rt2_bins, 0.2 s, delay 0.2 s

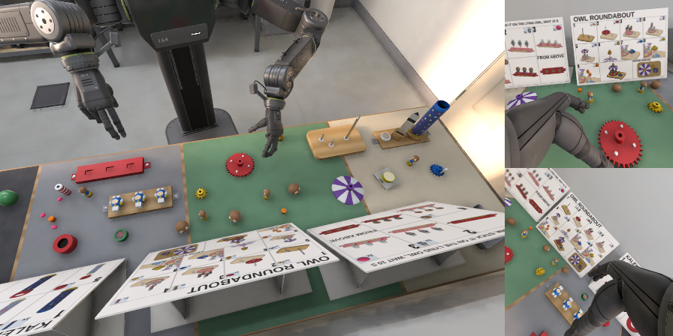R 512 -226 278, 0 0 -100, 100 0 0, 81, tips 13 -11 103, 20 89 104, 5 90 105, -9 34 55, -18 32 50. L 574 118 99, -1 -56 -83, -99 -13 11, 81, tips 13 11 103, 20 -89 104, 5 -90 105, -8 -33 56, -18 -33 50. Base. Camera 982 -77 726, -45 20 -87, 36 93 3

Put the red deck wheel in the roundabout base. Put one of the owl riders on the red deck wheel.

0 128 128 128 128 128 128 0 128 128 128 128 128 128 128 128 128 128 128 128 128 128 128 129 122 128 133 126 124 0 128 128 128 128 128 128 128 128 128 128 128 128 128 128 128 128 128 128
